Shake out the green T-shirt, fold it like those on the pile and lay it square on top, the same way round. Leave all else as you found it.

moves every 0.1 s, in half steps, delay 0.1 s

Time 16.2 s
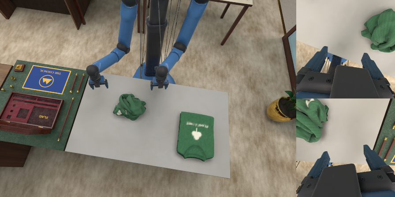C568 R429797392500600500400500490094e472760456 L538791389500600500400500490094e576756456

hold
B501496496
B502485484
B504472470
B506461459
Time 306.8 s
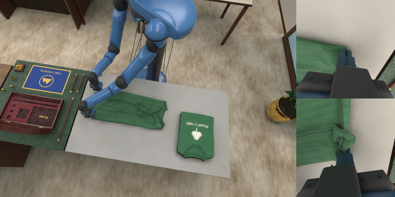C568 R414848410500600498401501516003e448800482 L405848351500600498401501516005e472784397

R518460499496500509500 L517460497493500508500
R517460497493502508500 L517460497494500510500
R517462497493502508500 L519462496494500510500
R518462499494500510500 L519464496493500508500
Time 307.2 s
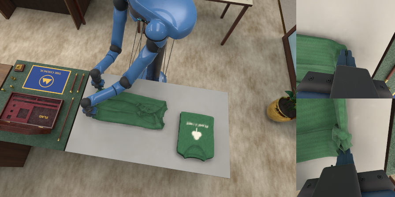C568 R418839409494600494401495516003e451801484 L409839351493600493401494516005e478791400

R520462498494502510500 L521464497493502508500
R521462497493502511500 L521462497493502511500
R521464497493502511500 L520462495493502511500
R523464496492502509500 L523464496492502509500
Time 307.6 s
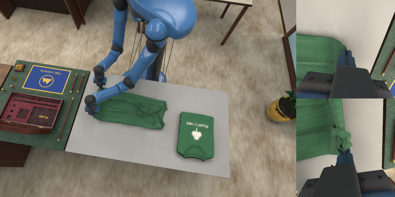C568 R423829409485598488402487518003e456803486 L414830350485598487402487518005e485796403

R523464496492502509500 L523464496492500509500
R523464496493502511500 L523466496493500511500
R526464497493502511500 L525466495493502511500
R526468497492502509500 L523468496492502509500
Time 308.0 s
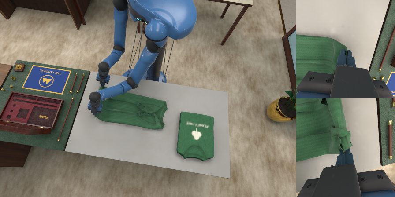C568 R428821408477596482404481521003e459804487 L419822349477595481404481520005e490800405

R521472497493502508500 L521472497493502508500
R517480497495502507500 L515478498495502507500
R511486499496500505500 L511486499496500505500
R504492500
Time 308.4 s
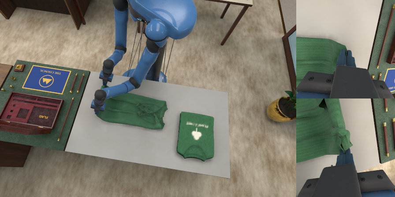C568 R433816407471593478406476523003e462804487 L424816348471593477406476522005e494802407

L500498500
R500500500
hold
hold
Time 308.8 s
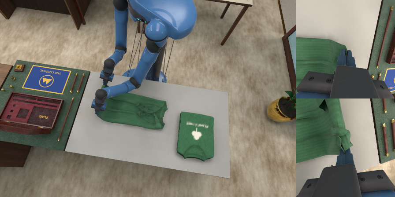C568 R433815407471593477406476522003e462804487 L424816348471593476405476522005e494802407

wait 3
B499501500
B495504500
B490509500
B485514500
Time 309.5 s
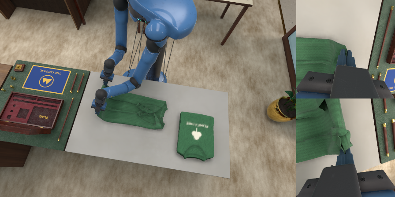C568 R434815407471593477405476522003e465804486 L425816348471593476405476522005e496802406

B481518500
L506498499 B476522500
B472525500
B469528500
